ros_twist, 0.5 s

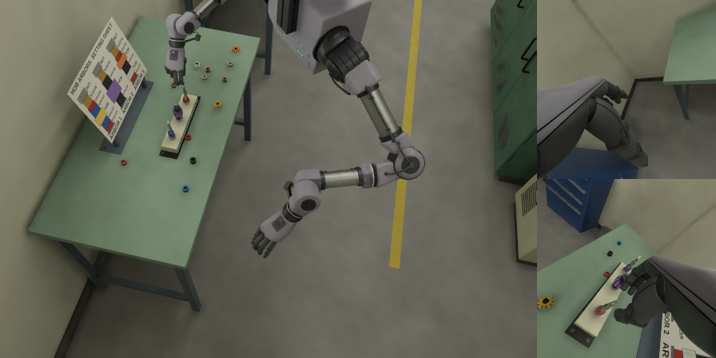R 332 -405 199, -1 -2 -100, 63 78 -2, 35, tips 15 21 125, 23 71 125, 5 71 126, -11 41 64, -27 38 57. L 408 432 305, 0 0 -100, -100 0 0, 96, tips 15 12 123, 26 -105 124, 5 -106 125, -16 -106 122, -40 -102 103. Base. Camera 750 895 1677, -28 -41 -87, -85 52 3

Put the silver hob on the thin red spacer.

right_twist: {linear: {x: 0.017, y: -0.109, z: 0.007}, angular: {x: 0.00, y: -0.01, z: -1.73}}
right_gripper: {position: 0.045}
right_thumb: {thumb_x: 0.000, thumb_y: -0.001, thumb_z: 0.000}
right_index: {index_x: 0.002, index_y: 0.005, index_z: 0.000}
right_middle: {middle_x: 0.000, middle_y: 0.004, middle_z: 0.000}
right_ring: {ring_x: 0.000, ring_y: -0.001, ring_z: 0.002}
right_little: {little_x: 0.000, little_y: -0.001, little_z: 0.002}
left_twist: {linear: {x: 0.000, y: 0.000, z: 0.000}, angular: {x: 0.00, y: 0.00, z: 0.00}}
left_gripper: {position: 0.096}
left_thumb: {thumb_x: 0.000, thumb_y: 0.000, thumb_z: 0.000}
left_index: {index_x: 0.000, index_y: 0.000, index_z: 0.000}
left_middle: {middle_x: 0.000, middle_y: 0.000, middle_z: 0.000}
left_ring: {ring_x: 0.000, ring_y: 0.000, ring_z: 0.000}
left_little: {little_x: 0.000, little_y: 0.000, little_z: 0.000}
cmd_vel: {linear: {x: 0.000, y: 0.000}, angular: {z: 0.000}}
